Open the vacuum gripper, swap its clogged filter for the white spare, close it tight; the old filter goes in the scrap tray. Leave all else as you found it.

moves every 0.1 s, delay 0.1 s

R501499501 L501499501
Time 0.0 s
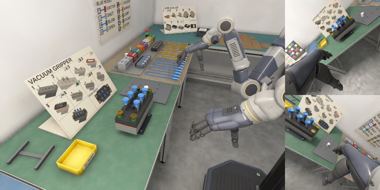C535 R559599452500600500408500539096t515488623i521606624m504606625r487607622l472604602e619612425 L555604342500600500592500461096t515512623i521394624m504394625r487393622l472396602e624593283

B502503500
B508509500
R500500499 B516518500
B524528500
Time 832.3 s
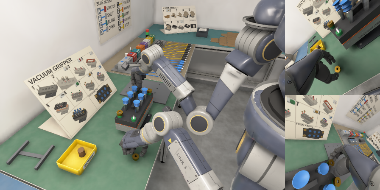C535 R493619437500600501458499591018t515530624i524562625m506564625r490542556l478542551e553611369 L494642359500600500592500461036t516479624i524428626m506427625r490460566l479461560e551619282

Rt500504499i500497499m500498499r500499500
Rt500499500i500501500m500501500
Rt500498500i499502500m500502500r500499500
Rt500497500i499503500m500503500
Rt500496500i500504500m500504500
Rt500495500i500508500m500506500r500499502l500498504
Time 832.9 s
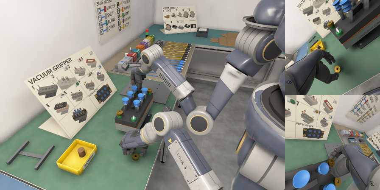C535 R493620436500600501458499591025t515527624i524566625m506567625r490542556l478542551e553611369 L494643359500600500592500461036t516479624i524428626m506427625r490460566l479461560e551619282

Rt500496500r500499506l500499503
Ri500503500r500499505l501498506
Rl501499504
R501499499500496500500t500499500r500500502l500500503
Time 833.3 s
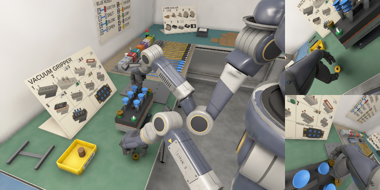C535 R494620436500600501458500591035t515523624i524572625m506572625r490540561l479539556e553611369 L494642359500600500592500461036t516479624i524428626m506427625r490460566l479461560e551619282

R501500499499478500500r500500502l500500502
R501500500499459500500t500499501r500500502
R502499501500451500500r500500502e497501516
R501499500500449500500r500500502l501500501
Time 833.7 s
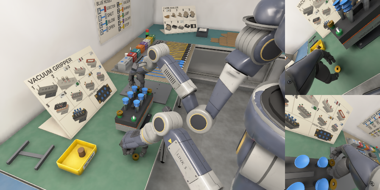C535 R494620436501600500424501566036t514522624i524572625m506573625r490540564l478539558e555612372 L494642359500600500592500461036t516479624i524428626m506427625r490460566l479461560e551619282

R500498499500448501500r500500502
R501498500500448501500l500500501
R501499500500449501500
R501499500499452501500e480483532
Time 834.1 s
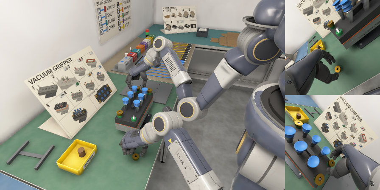C535 R494620436501600501400501493036t514521625i524572625m506573625r490540566l479539560e549609382 L494642359500600500592500461036t516479624i524428626m506427625r490460566l479461560e551620282

R501498500499470501500
hold
hold
hold
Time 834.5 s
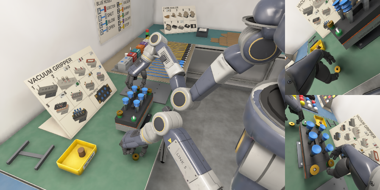C535 R494620437499600500409499457036t514521625i524572625m506573625r490540566l479539560e543605391 L494643359500600500592500461036t516479624i524428626m506427625r490460566l479461560e551619282

hold
hold
Rt501506500i500495500m501495500
hold
Rt500506500i500495500m500495500
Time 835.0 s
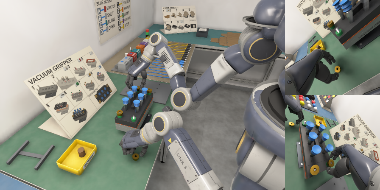C535 R494620437500600500409499458030t515525625i524569625m506570625r490540566l479539560e543605391 L494643359500600500592500461036t516479624i524428626m506427625r490460566l479461560e551619282

Rt500505500i500495500m500495500
Rt500500499i500495500m500495500
Rt500500499i500495500m500495500
Ri500497500m499500500
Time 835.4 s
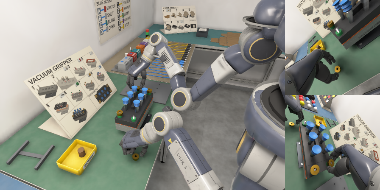C535 R494620436500600500409499458022t515527625i524564625m507565626r490540566l479539560e543605391 L494642359500600500592500461036t516479624i524428626m506427625r490460566l479461560e551619282

Rt501510498i499498499m500497499l500500499
Rt502518496i499495498m500494497r500500497l501500497
Rt501516496
R500499498501511500500r500500497l501501497
R500500498501532499500i499494498r500500497l500500498
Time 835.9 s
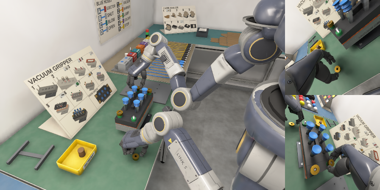C535 R494620437500600500409499458019t515529624i524562625m506564625r490540563l479539557e543605391 L494642359500600500592500461036t516479624i524428626m506427625r490460566l479461560e551619282

R500500498500547500500t502515496m499493497l500500498
R500499498500551500500t503517495i498493498r500500497l500500498e519514467
R501499499500551500500t503519495i498493498m500491497l500501498
R501500499500552500500t504519494i498492497m500491496r500501497l500501498
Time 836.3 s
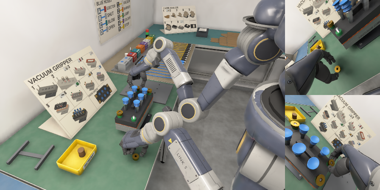C535 R494620436501600500402501518018t514530624i524562625m506564625r490540560l479540555e550610380 L494643359500600500592500461036t516479624i524428626m506427625r490460566l479461560e551620282

R500500499501552500500l500501498
R500500499501551500500i499491497m500490496r500501498l500501498e498496479
R501499499501539500500
R501499499501519500500
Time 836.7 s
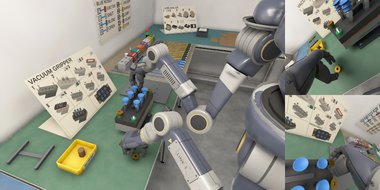C535 R494620436500600500443500582018t515531624i524563625m506564625r490541557l478541552e554612370 L494642359500600500592500461036t516479624i524428626m506427625r490460566l479461560e551620282

Rr499501499
hold
hold
hold
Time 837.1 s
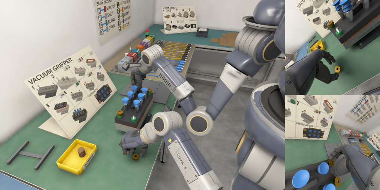C535 R494620437500600501457499591018t515531624i525563625m506564625r490542556l478541551e553611368 L494643359500600500592500461036t516479624i524428626m506427625r490460566l479461560e551620282

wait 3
Rt501509498i499495499m500495499
Rt499500500i500499500m500499500
Rt500499500i500501500m500501500
Rt500498500i500503500m500502500
Rt500497500i500504500m500504500
Rt500493500i500507500m500507500r500499502l500499502
Ri499506500r501497503l500499504
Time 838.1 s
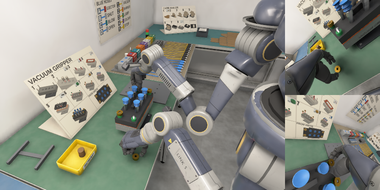C535 R494620436500600501457500590026t515527624i525567625m506568626r490542556l478541551e553611368 L494643359500600500592500461036t516479624i524428626m506427625r490460566l479461560e551620282

Rm500503500r500499506l500499503
Rr500500504l501498503
Rm500499500r500499503l501498503
R501499499500489500500r500500502l501499503
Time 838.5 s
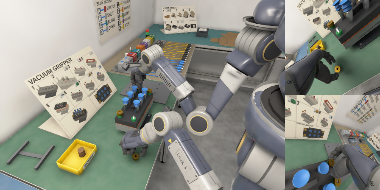C535 R494620436500600501457500590036t515522624i524572625m506573626r490540562l478539556e553611368 L494643359500600500592500461036t516479624i524428626m506427625r490460566l479461560e551620282

R501500499499468500500r500500502
R501500500499454500500r500500502l500500502
R501499500500449500500r500500502
R501498500500448501500
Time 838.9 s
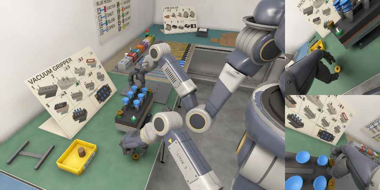C535 R494620436501600500419501558036t515522624i524572625m506572626r490540565l479538559e554612372 L494642359500600500592500461036t516479624i524428626m506427625r490460566l479461560e551620282

R500498500500449501500l500501501e480489526
R500499499500449501500
R500499499500448501500
R501498500500460501500
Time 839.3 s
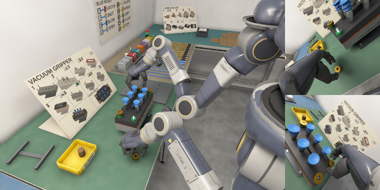C535 R494620436500600501401501483036t515522624i524572625m506572626r490540566l479539560e547608384 L494643359500600500592500461036t516479624i524428626m506427625r490460566l479461560e551619282

R502498500499482500500
R501499499499496500500
R501499499
hold
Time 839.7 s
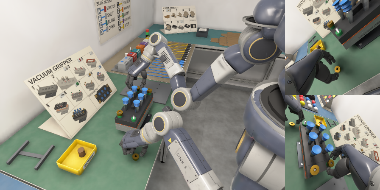C535 R494619436500600500409500457036t515522624i524572625m506572626r490540566l479539560e543605392 L494642359500600500592500461036t516479624i524428626m506427625r490460566l479461560e551619282

Rt500505500i500495500m500495500
hold
Rt500505500i500495500m500494500
Rt500504500i500495500m500494500
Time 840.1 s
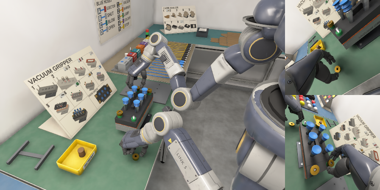C535 R494619436500600500409500458027t515526624i524568625m506567626r490540566l479539560e543605392 L494643359500600500592500461036t516479624i524428626m506427625r490460566l479461560e551619282

Rt500504500i500495500m500494500
Rt500499500i500495500m500497500
R500500499500512500500i500495500m500500499
R501500498500532500500t501505499i500498499m500497498e510511475
